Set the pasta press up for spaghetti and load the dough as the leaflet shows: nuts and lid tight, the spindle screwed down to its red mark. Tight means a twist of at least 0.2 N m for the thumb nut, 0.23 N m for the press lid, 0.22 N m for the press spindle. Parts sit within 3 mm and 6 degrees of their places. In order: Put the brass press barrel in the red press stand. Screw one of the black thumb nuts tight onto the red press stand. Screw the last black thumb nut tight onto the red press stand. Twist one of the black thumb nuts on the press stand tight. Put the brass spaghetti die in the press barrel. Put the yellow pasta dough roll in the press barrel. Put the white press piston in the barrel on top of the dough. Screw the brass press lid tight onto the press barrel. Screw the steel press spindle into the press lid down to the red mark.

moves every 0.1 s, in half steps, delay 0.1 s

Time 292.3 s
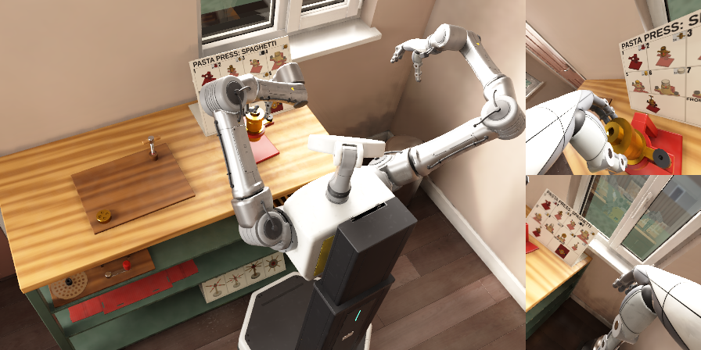C551 R647803615501600501449499586104t509490633i525612635m507613635r489613631e688760515 L513836589501600500598499482063t512490634i526411636m507411636r489457571e488754519

Lt501475497i499508499m500509497r500500497
L498498498500510500500t501474497i499510499m500510498r500500497
L496498497500536500500t502472496i499514499m500514498r500500497e476498484
L496498499500566500500t502473496r500500497
L498500500500592500500t502473496r500500497
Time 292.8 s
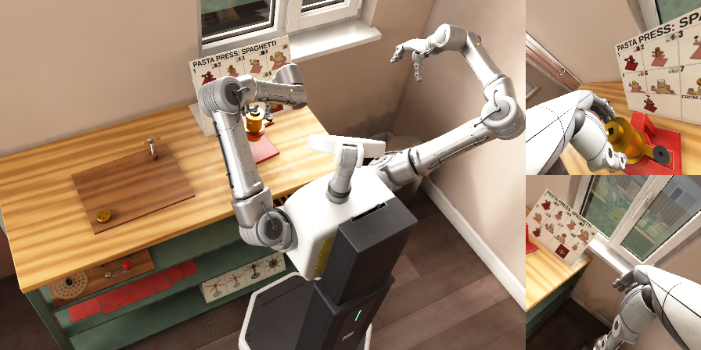C551 R648803615501600501449499586104t509490633i525612635m507613635r489613631e688760515 L513836589501600499596499471060t512488634i525411635m506411635r489456567e486753517

L498500498500608498500t502472495r500499497e396522450
L498500498500614498500t502472495r500499497
L500500498500616498500t502472495r500499497e391546445
L501500496500618498500t501472495i499513498
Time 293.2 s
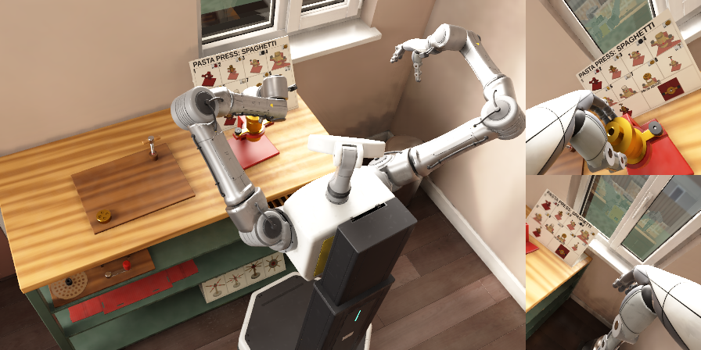C551 R647803615501600501449499586104t509490633i525612635m507613635r489613631e688760515 L514836590500600498543498410060t512488634i526412636m507412635r489455563e461760505

L499500496501614496500t501472495r500499498e422548456
L499500496501604496500t501473495
L500500498501596496500t501473496r500498499
L500500498500592498500t501473496e462562508
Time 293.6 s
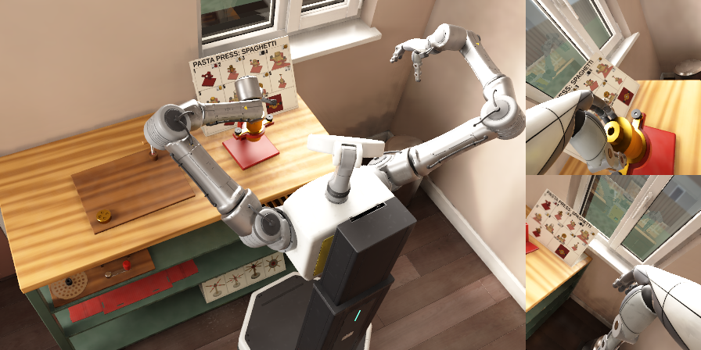C551 R647803615501600501449499586104t509490633i525612635m507613635r489613631e689760515 L514836590499600498465498406060t512487634i526411635m507411635r489454560e448768498

L500500498500592498500t501473496
L498500498500596498500t501473496
L498500498498604498500t501473496
L498500498498612500500t501473496e520586584
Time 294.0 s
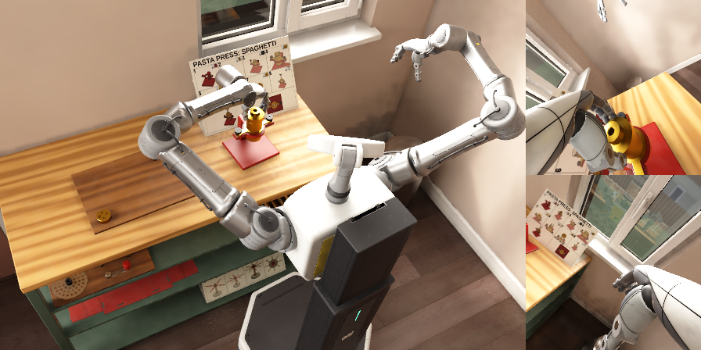C551 R647803615501600501450499586104t509490633i525612635m507613635r489613631e688760515 L515836590498600500418499442060t512487634i526411635m507411635r489453560e444781503

L501500496498616500500t501473496
L501500496498616500500t501474496e566552597
L499500496498616500500t501473495
L499500496498608502500t501474495e588522584
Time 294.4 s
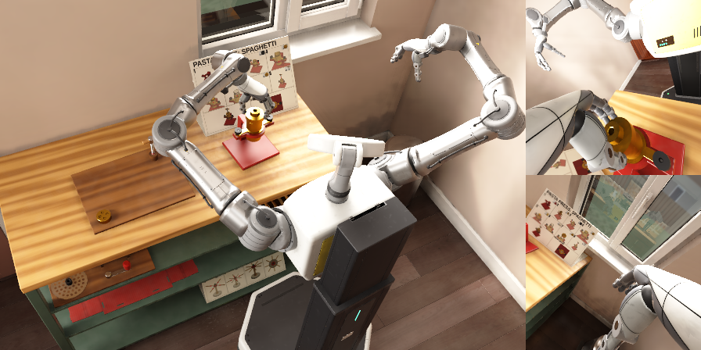C551 R647803615501600501449499586104t509490633i525612635m507613635r489613631e688760515 L515836589499600501402499521060t512487634i526411635m507411635r489453560e451796521

L499500496497592504500t501474495
L499500496497566504500t501474496
L497500495497534504500t501473496
Lt501473496
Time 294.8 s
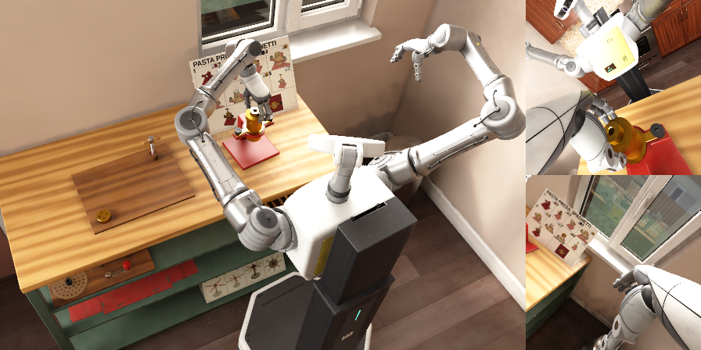C551 R647803615501600501450499586104t509490633i525612635m507613635r489613631e688760515 L515836588501600501439500579060t512487634i526411635m507411635r489453560e466800534

Lt500473496
Lt500473496
Lt500483499i499508500m500508499
L497498495t500497500i500501500m500501500
Lt500501500i500499500m500499500
L499496496
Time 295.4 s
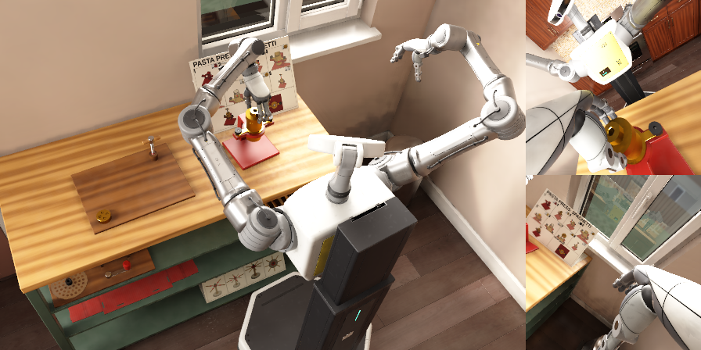C551 R647803615501600501450499586104t509490633i525612635m507613635r489613631e688760515 L515836588500600500440500580062t512489634i526410635m506411636r489453560e467800535

L498496498502498500500i500499500m500499500
L498498498502494500500t500501500i500499500
L499498496500482500500t499503500i500496500m500496500
L499498496500458500500t499508500i500493500m500492500r500502504e471492479
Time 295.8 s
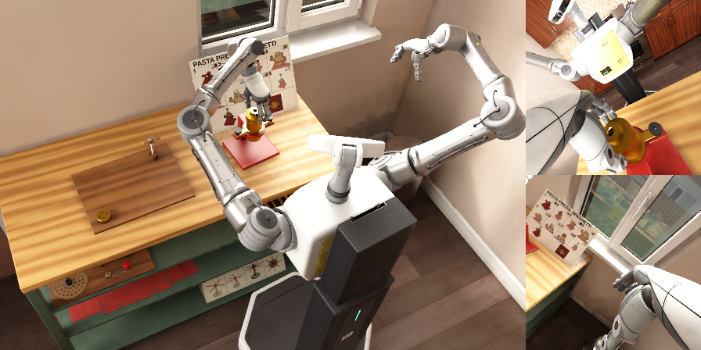C551 R647803615501600501449499586104t509490633i525612635m507613635r489613631e688760515 L515836588499600501437499578065t512490634i526409635m506409636r489453560e466800534

L498498498500432500500t499508500i500492500m500492500r500501505
L498498498500408500500t499504500i500496500m500496500r500501506e432484439
L499498496500392500500r500501506
L499496496502386498500t500499500r500501505e426462412
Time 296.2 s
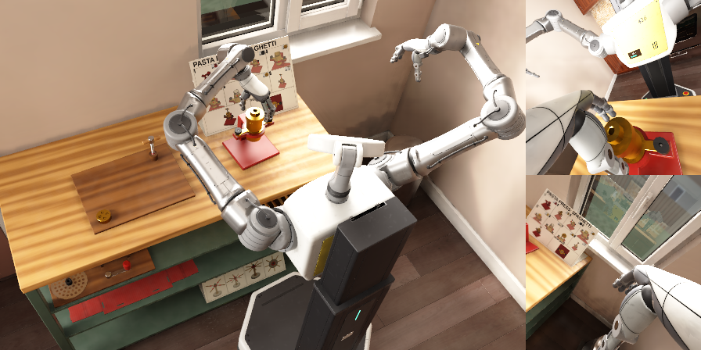C551 R647803615501600501449499586104t509490633i525612635m507613635r489613631e688760515 L515836589498600499403498524080t511498634i526401635m506401636r489455567e452796522

L499498496504386499500r500502504
L499498496504386499500r500501502e461430411
L499496496503390496500
L501496496505400497500e512404437
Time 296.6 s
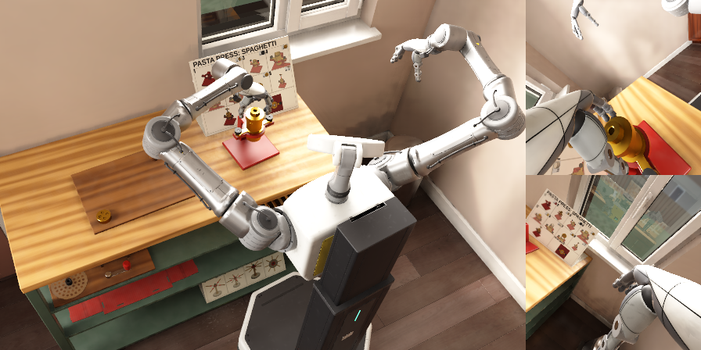C551 R647803615501600501449499586104t509490633i525612635m507613635r489613631e689760515 L515836590498600498417497445080t511497634i526401635m506401636r489457571e444782505

L501498496504408499500e535396453
L501496496504412499500
L501498494502414500500
L501500496502410500500
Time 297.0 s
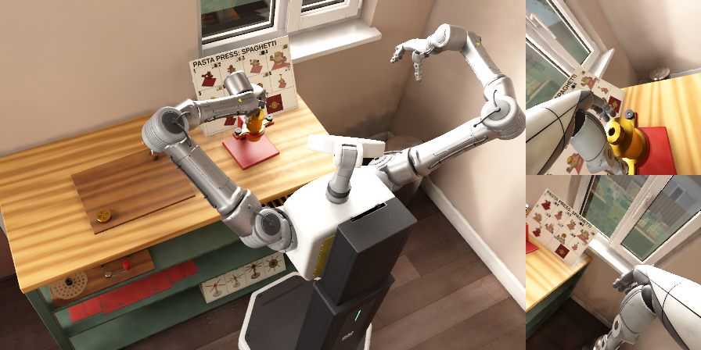C551 R648803615501600501450499586104t509490633i525612635m507613635r489613631e688760515 L514836590500600498460498408080t511497634i526401635m506401636r489457571e450767498

L498500498502400500500e555458524
L500498498502392502500
L502496498502388502500e597452551
L500496498502386502500
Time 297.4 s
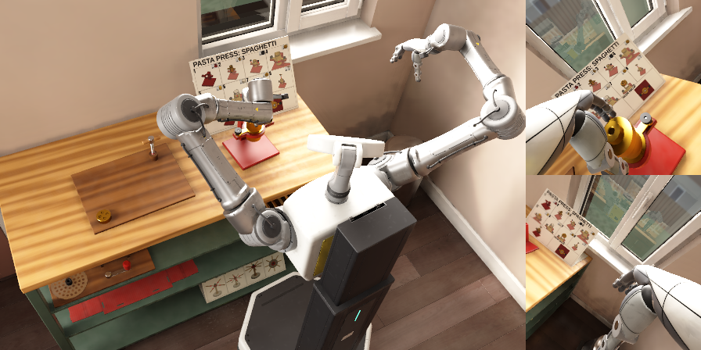C551 R647803615501600501449499586104t509490633i525612635m507613635r489613631e688760515 L514837589502600498533497406080t511497634i526401635m506401636r489457571e461757502

L498496498501384504500e621466559
L498498498499388504500
L501498496499406504500
L501498496499430504500
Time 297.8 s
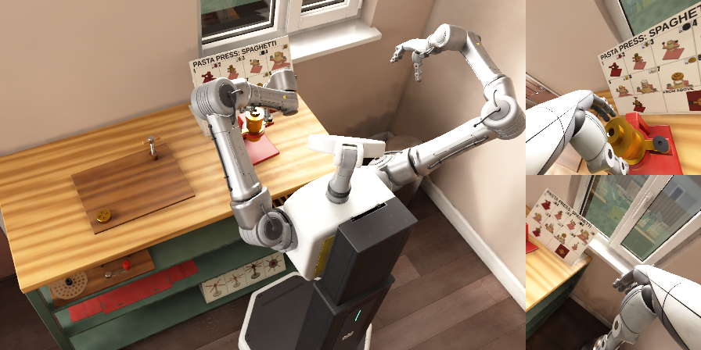C551 R648803615501600501450499586104t509490633i525612635m507613635r489613631e688759515 L513837589503600500594498466080t511497634i526401635m506401636r489457571e487750515

L501498496499462504500e547502523
hold
L499496496500498502500
hold
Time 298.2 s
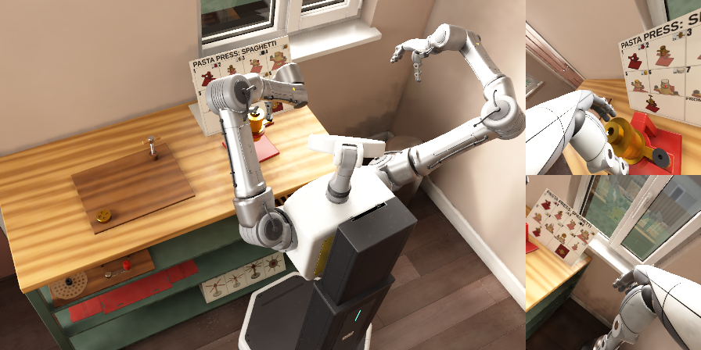C551 R647803615501600501449499586104t509490633i525612635m507613635r489613631e688760515 L513836589501600500598499482080t511497634i526401635m506401636r489457571e492750517

Lt500499500i500502500m500502500
Lt501495500i500506500m500505500
Lt501492500i500509500m500508500
Lt502490500i500510500m501510500
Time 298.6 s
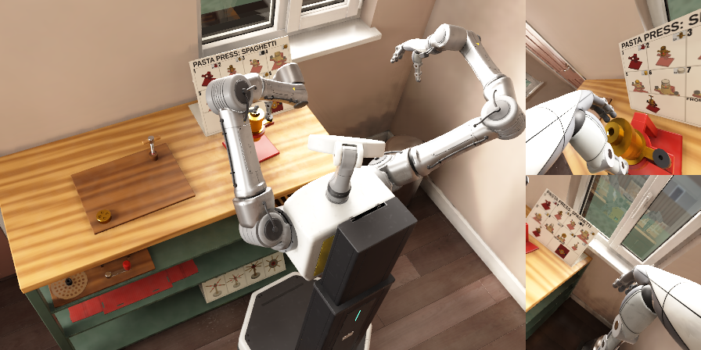C551 R647803615501600501450499586104t509490633i525612635m507613635r489613631e688760515 L513836589501600500598499482070t512493634i526407635m506406636r489457571e492750517

Lt502490500i500510500m501511500
Lt500501500i500501500m500505500
Lt500494500i499503500m500502499
Lt501483499i499507500m499506498r500500497
Lt502473497i499512499m500511497
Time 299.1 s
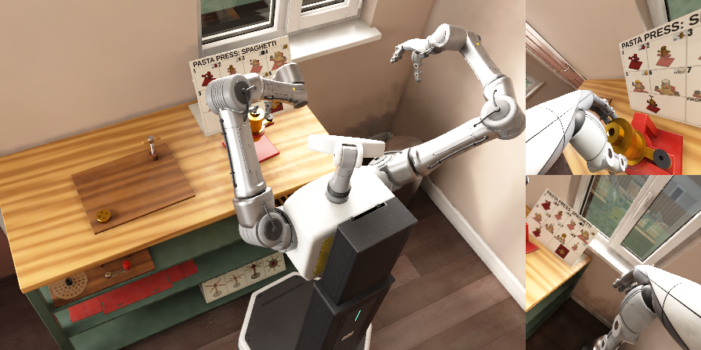C551 R647803615501600501449499586104t509490633i525612635m507613635r489613631e688760515 L513836589501600500598499482062t512489634i526411636m507411636r489456570e492750517

Lt502473496i499513498m500512497r500500497
L498498498500506500500t502473496i499515498m500514497r500500497
L498498500500530500500t502473496r500500497
L498498500500560500500t502473495r500500497
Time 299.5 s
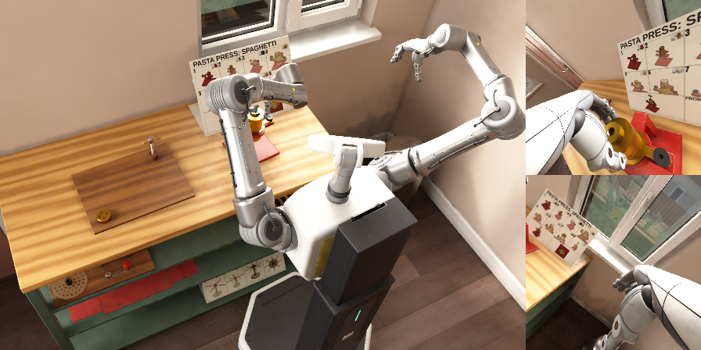C551 R647803615501600501449499586104t509490633i525612635m507613635r489613631e688760515 L513836589501600500598499478060t512488634i526412635m507412635r489456566e492750517

L498500498500588500500t502473495r500499497e423504462
L498500498500606498500t502473495r500499497
L500500498500614498500t502472496r500499497e387530446
L500500498502614498500t501473496r500499498
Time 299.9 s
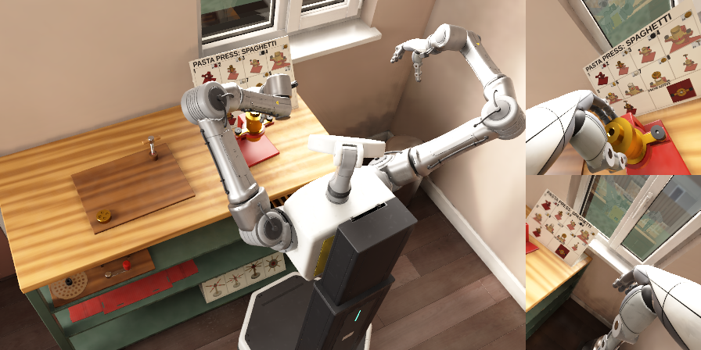C551 R647803615501600501449499586104t509490633i525612635m507613635r489613631e688760515 L513836589500600498563498423060t512488634i526412635m506412635r489455563e476752510

L501500496502616498500t501473496r500499498e398550450
L501500496500614498500t501473496r500498499
L501500496501604496500t501473496
L499500496501594496500t501473496
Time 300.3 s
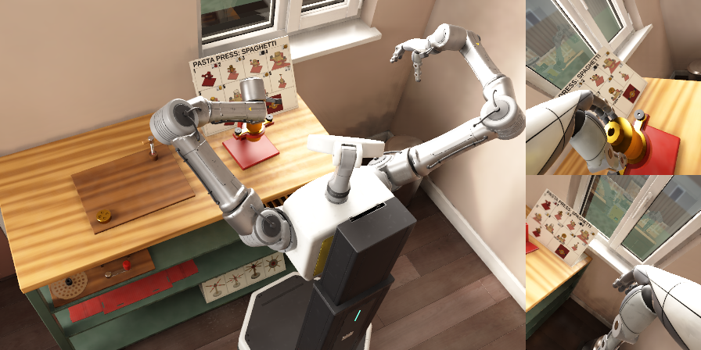C551 R647803615501600501449499586104t509490633i525612635m507613635r489613631e688760515 L514837590498600498486498401060t512488634i526412635m506412635r489454560e456760500

L499500496500588498500t501473496e459556506
L499500496500588498500t501473496
L499500496498590498500t501473496
L499500496498598498500t501473496
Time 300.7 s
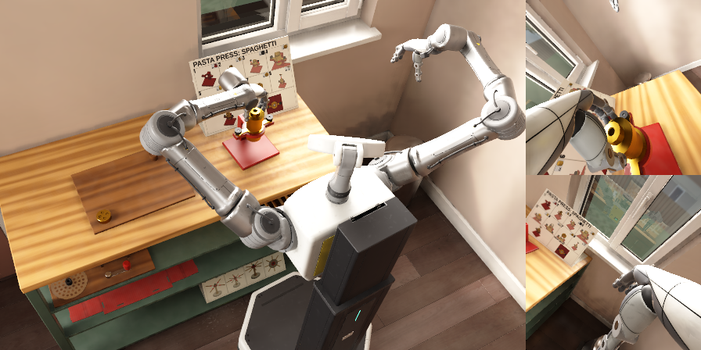C551 R648803615501600501450499586104t509490633i525612635m507613635r489613631e689760515 L515837590498600500428498431059t512488634i526412635m506412635r489453560e447772500

L499500496498608498500t501474496e503598577
L499500496498614498500t501474496
L499500496498616500500t501474496i498516498e556564599
L499500496496616501500t501474496
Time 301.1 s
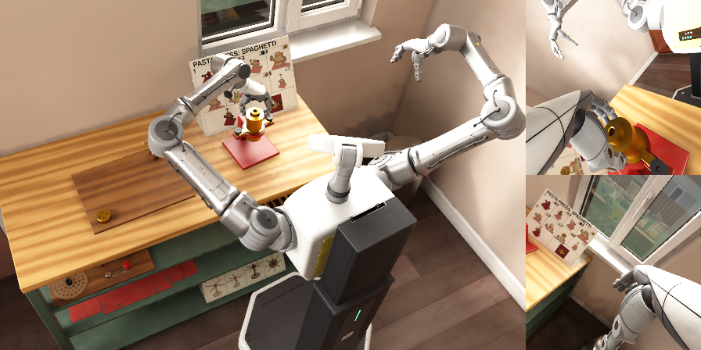C551 R647803615501600501450499586104t509490633i525612635m507613635r489613631e688760515 L515837589499600501400499502059t512487634i526411635m506412635r489453560e446791514

L499500496496614501500t501475496e589530592
L499500496498600502500t501474496
L497500495498578502500t500474496
L497500495498546502500t500474496
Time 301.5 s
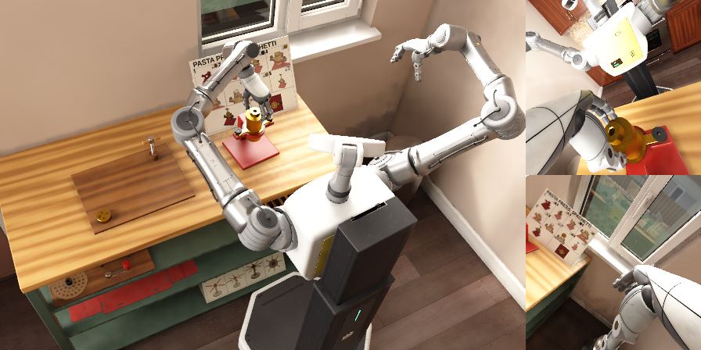C551 R647803615501600501449499586104t509490633i525612635m507613635r489613631e688760515 L515837588500600502434499575059t512487634i526411635m506412635r489453560e464799533

Lt500474496
Lt500474495
Lt500474495
Lt500479497i499513499m501511498
Lt500492500i500505500m500504500
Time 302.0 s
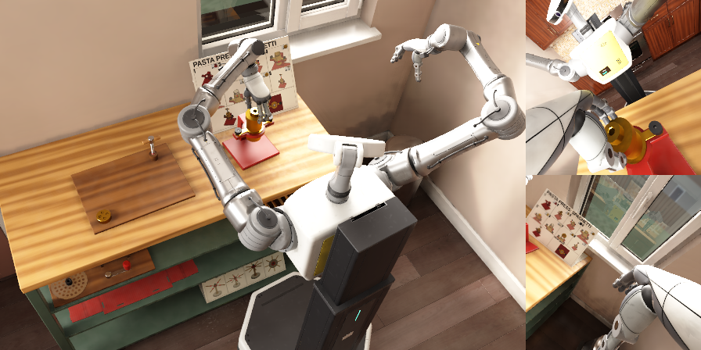C551 R647803615501600501449499586104t509490633i525612635m507613635r489613631e688760515 L515837588500600501440499580060t512487634i526411635m506412635r489453560e466799534

L496498497t500501500i500499500m499500500
Lm500499500
L497498495t500501500
L499498496500496502500i499500500m501500500
L499498496500490502500t500502500i500498500m500498500
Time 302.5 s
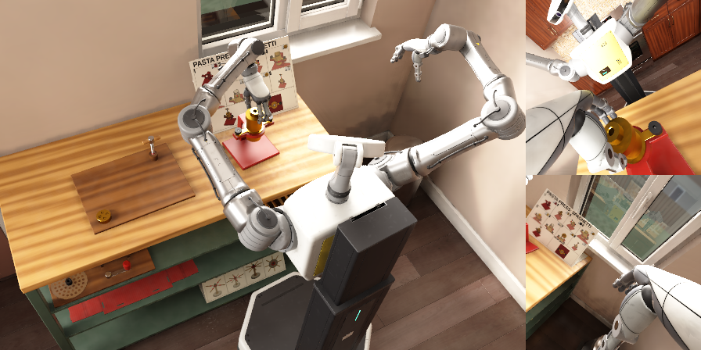C551 R647803615501600501449499586104t509490633i525612635m507613635r489613631e688760515 L515837588500600501440499580064t512489634i526409635m506409636r489453560e466799534

L499498496500468500500t499506500i500494500m500494500r500501503e480490485
L499498496500444500500t499508500i500491500m501490499r500501505
L499496496500418500500t499506500i500495500m501494500r500501506
L499498496502396500500r500501506e426478428
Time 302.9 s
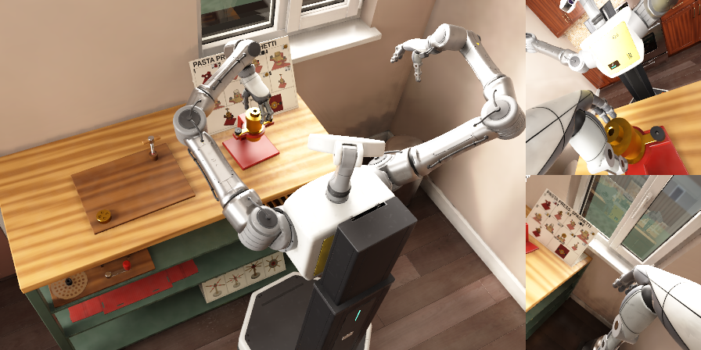C551 R647803615501600501449499586104t509490633i525612635m507613635r489613631e688759515 L515837588499600500424499564075t511495634i526403635m506403635r489454563e462798531

L499498496502386498500m500501500r500502505
L499496496503386496500r500502504e437452410
L501496496503386496500t500499500
L501498496502386498500e480412416
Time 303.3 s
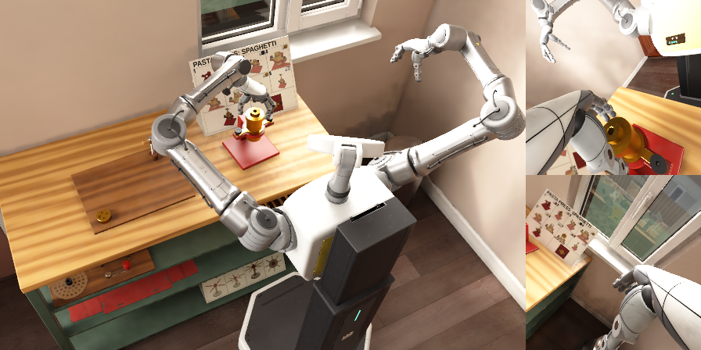C551 R647803615501600501449499586104t509490633i525612635m507613635r489613631e688760515 L515837589497600499400497491080t511497634i526401635m507401635r489456570e447790514

L501498496504396499500
L503496496504408499500e530396446
L503496494504416499500e550396461
L501496496504416499500
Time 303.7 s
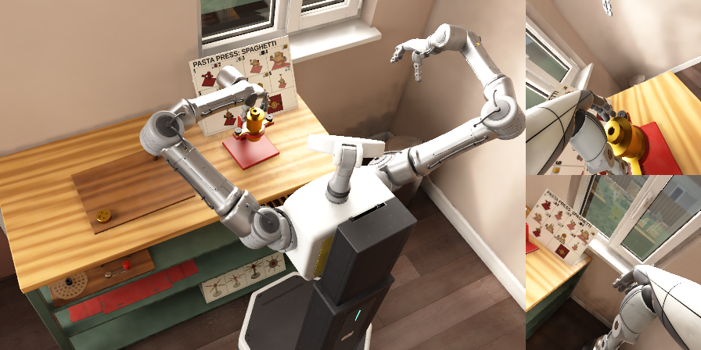C551 R647803615501600501450499586104t509490633i525612635m507613635r489613631e689760515 L515837590498600498434497425079t511497634i526401635m507401635r489457571e448771500

L501498496502416498500
L501500496502408500500
L500500498502398500500e569458529
L500498498502390502500
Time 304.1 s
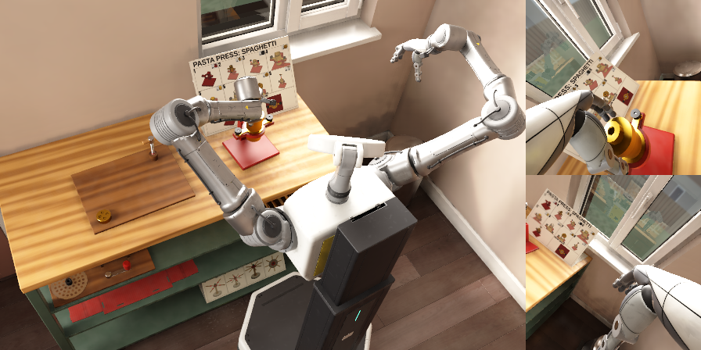C551 R647803615501600501449499586104t509490633i525612635m507613635r489613631e688760515 L514837589501600498501498400079t511497634i526401635m507401635r489457571e462755499

L502496498502386502500
L500496498501384504500e621462555
L498498498499384504500
L501498496499396504500
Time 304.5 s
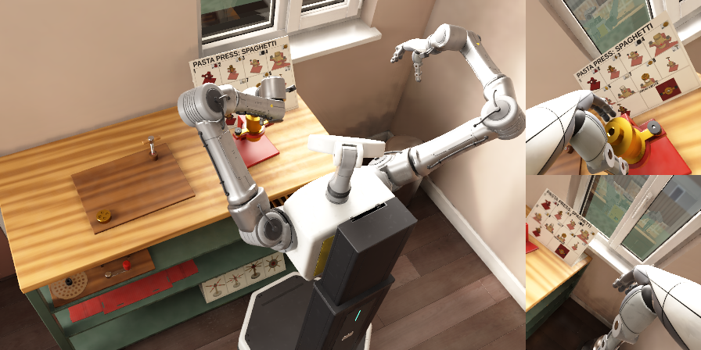C551 R647803615501600501450499586104t509490633i525612635m507613635r489613631e688760515 L513837589502600499567498426079t511497634i526401635m507401635r489457571e478749507

L501498496499414504500e590500546
L501498496500442502500
L501498496500472502500
hold
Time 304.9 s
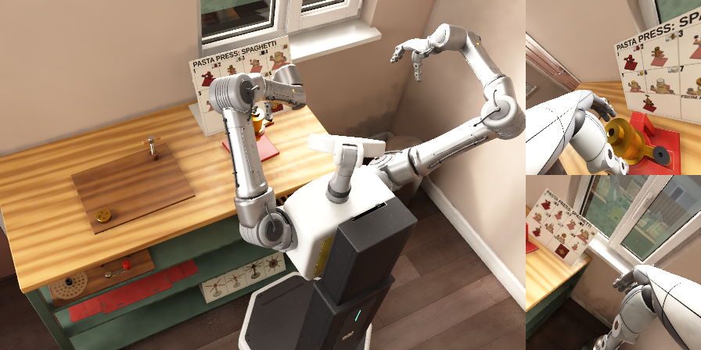C551 R647803615501600501449499586104t509490633i525612635m507613635r489613631e688759515 L513837589502600500598498479079t511497634i526401635m507401635r489457571e495747515

hold
hold
Lt501497500i500503500m500504500
Lt501493500i500507500m500507500
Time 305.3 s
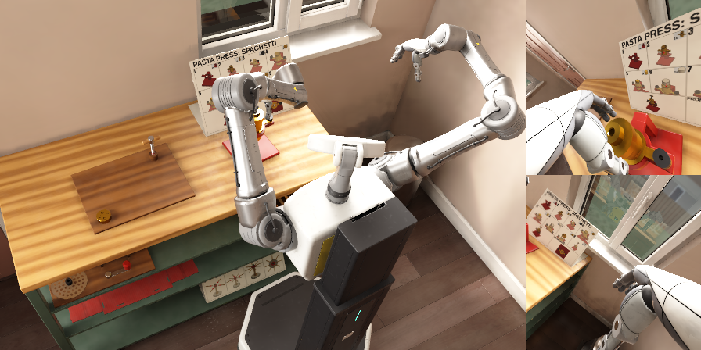C551 R647803615501600501449499586104t509490633i525612635m507613635r489613631e688759515 L513837589501600500598499483079t511497634i526401635m507401635r489457571e497748516

Lt502491500i500510500m500510500
Lt502490500i500511500m500510500
Lt500499500i500499500m500499500
Lt500493500i500501500m500501500r500500499
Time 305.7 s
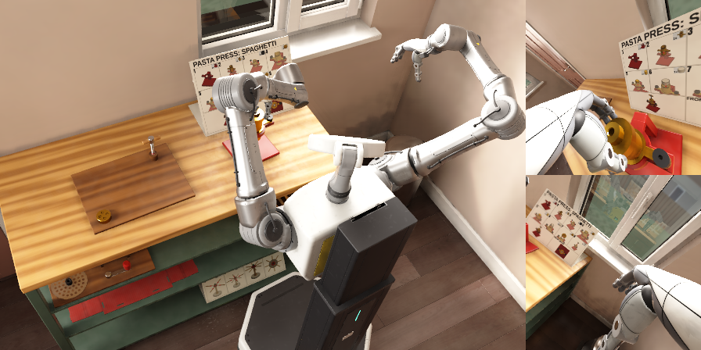C551 R647803615501600501449499586104t509490633i525612635m507613635r489613631e688760515 L513837589501600500598499483063t512490634i526411635m507411635r489457571e497748516

Lt501483499i499506500m500506499r500500497
Lt502474497i499512499m500511498r500500497
Lt501475497r500500497
Lt502472495i499514498m500514497r500500497
L498498498500516500500t502472495r500500497
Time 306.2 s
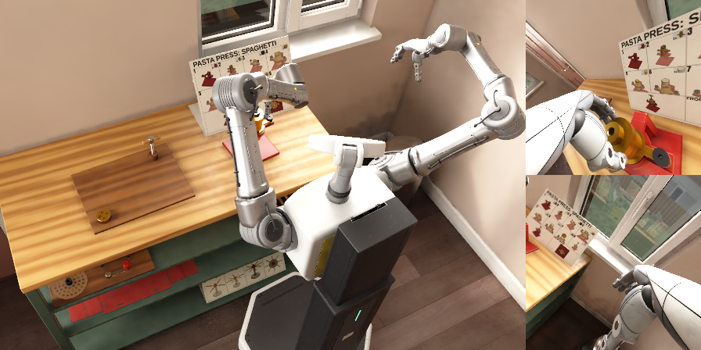C551 R647803615501600501450499586104t509490633i525612635m507613635r489613631e688759515 L513837589501600500598499483060t512488634i526411635m507411635r489457568e497748516

L498498498500542500500t502472495r500500497
L496498497500572500500t502473495r500499497
L496500497502596500500t502473495r500499497e414504457
L498500498502610498500t502472496
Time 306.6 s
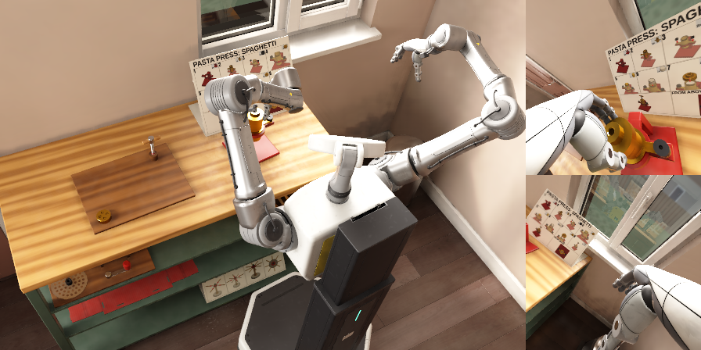C551 R647803615501600501449499586104t509490633i525612635m507613635r489613631e688760515 L513837589501600499589499455059t512488634i526412635m507412635r489456564e489747512

L498498498500614498500t502472496m499512498r500499498e382532448
L498498498500616498500t502472496
L501500496500616498500t502472496r500499499e400548455
L499500496500608498500t502472495r500498499
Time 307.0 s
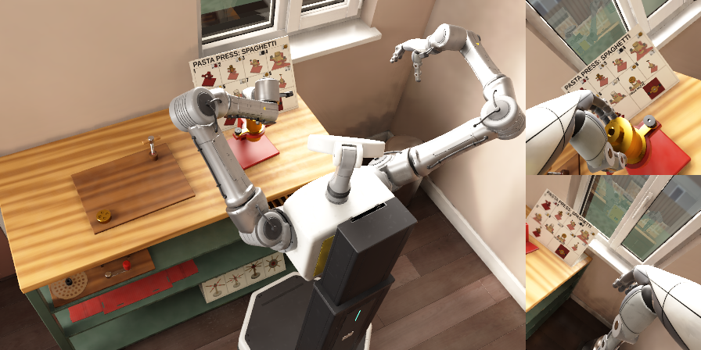C551 R647803615501600501449499586104t509490633i525612635m507613635r489613631e688760515 L514837590500600498528498404059t512488634i526412635m506412635r489455561e466753502

L499498496501596496500t502473495
L499500496501586496500t501473495m500513497
L500500498500584498500t501474496e441580515
L498500498500586498500t501474496
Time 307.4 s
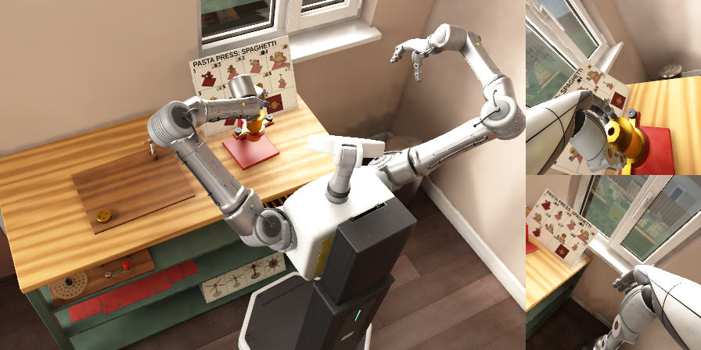C551 R647803615501600501449499586104t509490633i525612635m507613635r489613631e688760515 L514837590498600499451498413059t512487634i526411635m506412635r489453560e450766498

L499500496498590498500t501473495
L501500496498600500500t501474495
L501500496498610500500t501474496i499515499
L499500496498616498500t501474496e533582592
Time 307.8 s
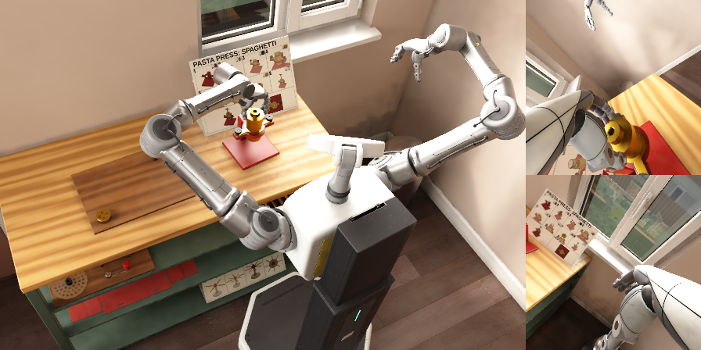C551 R647803615501600501450499586104t509490633i525612635m507613635r489613631e689760515 L515837589498600500406498465059t513486634i526411635m506411635r489453560e445788510

L499500496496616499500t501474496
L501500496496616501500t500474495m501514497e578544597
L501500496498612502500t500474495
L499500496498596502500t500474495e581518569
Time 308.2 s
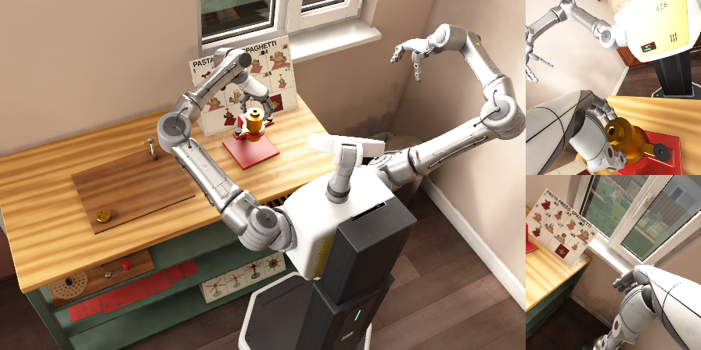C551 R647803615501600501450499586104t509490633i525612635m507613635r489613631e688760515 L515837589500600501412499547059t513486634i526411635m506412635r489453560e458798528

L499500494497572504500t500474495
L499500494499538504500t500474495
L497500495499514504500t500473495
Lt500472496i498513499m500512498
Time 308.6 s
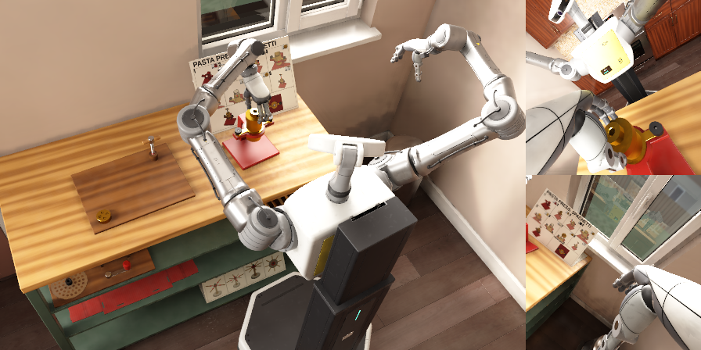C551 R648803615501600501449499586104t509490633i525612635m507613635r489613631e688760515 L515837588500600501439499579059t512488634i526412636m507413635r489453560e466799534

Lt500472496
Lt500480497i499509499m500508498
L497498495t500494500i500503500m500503500
Lt500501500i501500500m501500500
Lm501500500
L497496495t500501500i500499500m500499500
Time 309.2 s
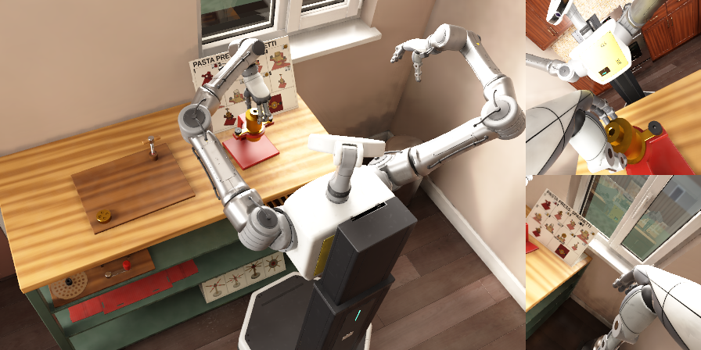C551 R647803615501600501450499586104t509490633i525612635m507613635r489613631e688760515 L515837588500600501440499580062t512489634i526411636m506411635r489453560e466799534

L498496498500494500500
L500498498500484500500t500503500i500497500m500497500
L500498498500462500500t499506500i500494500m500493500r500502504e476494482
L498498500500438500500t499507500i500491500m500491500r500501505
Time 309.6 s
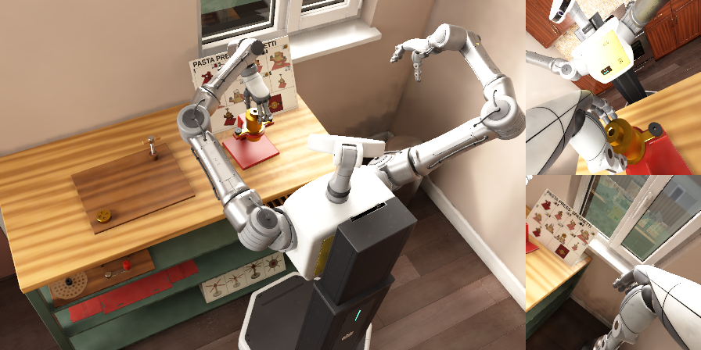C551 R647803615501600501449499586104t509490633i525612635m507613635r489613631e688760515 L515837588500600500436500577065t512491634i526409636m507409636r489453560e465799534

L496498497502414500500i499494500m500494500r500501506e436484444
L497498495502394500500t500502500r500501506
L499498496502386500500e428462414
L501498496502386498500r500502504
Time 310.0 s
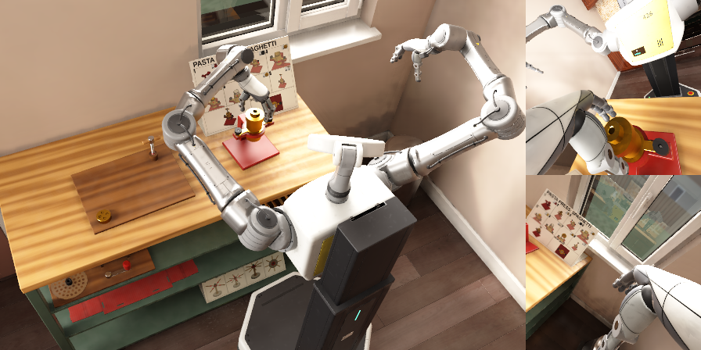C551 R647803615501600501449499586104t509490633i525612635m507613635r489613631e688760515 L515837589498600500404498529080t511497634i526401636m507401636r489455567e453795523

L501498496503386496500e461428411
L501498496503388496500
L501496496504398499500
L501496496504410499500e538394449
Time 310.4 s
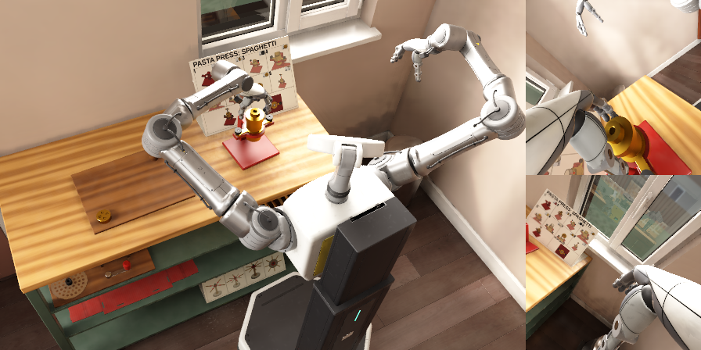C551 R647803615501600501449499586104t509490633i525612635m507613635r489613631e689760515 L515837590498600498414497448080t511497634i525401636m507401636r489457571e445780505

L501496496504416499500
L501498496504416499500e556418480
L501500496502416500500e542454500
L499500496502408500500
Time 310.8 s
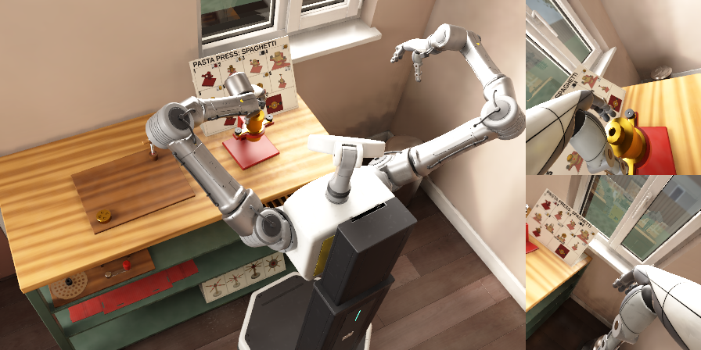C551 R647803615501600501450499586104t509490633i525612635m507613635r489613631e688760515 L514837590500600498470498405080t511497634i525401636m507401636r489457571e457758497

L498498498502394500500
L500498498502388502500e590456546
L502498498502386502500
L502496498501386504500e623464557
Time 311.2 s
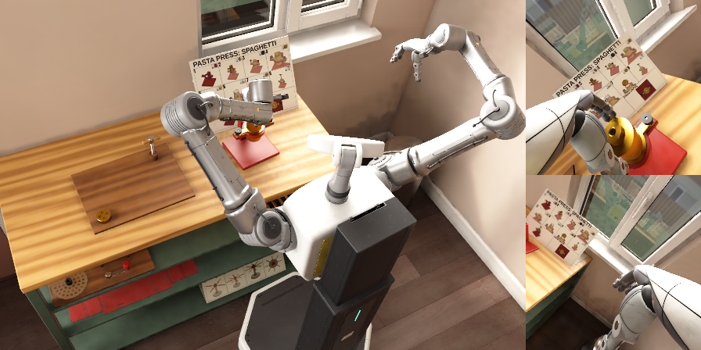C551 R647803615501600501450499586104t509490633i525612635m507613635r489613631e688760515 L513837590502600498535498406080t511497634i525401636m507401636r489457571e467753503

L500498498499386504500
L501498496499398504500
L501498496499418504500e586502543
L501498496500448502500
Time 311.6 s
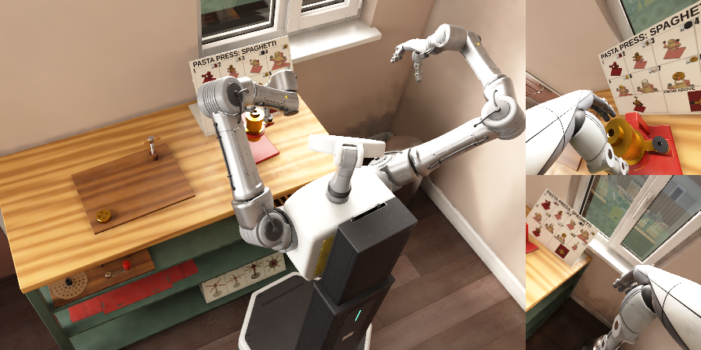C551 R647803615501600501450499586104t509490633i525612635m507613635r489613631e688760515 L513837589502600500594498467080t511497634i525401636m507401636r489457571e493748515

L501496496500478502500
hold
hold
Li500499500
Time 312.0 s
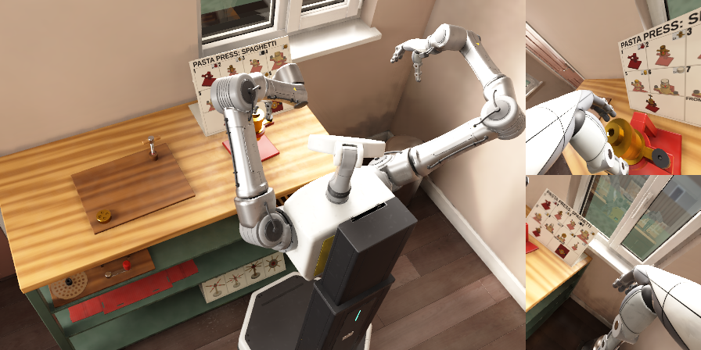C551 R647803615501600501450499586104t509490633i525612635m507613635r489613631e688760515 L513837589501600500598499482080t511497634i525401636m507401636r489457571e496748516

Lt501496500i500503500m500504500
Lt501493500i500506500m500507500
Lt502490500i500510500m500510500
Lt502490500i500510500m500511500
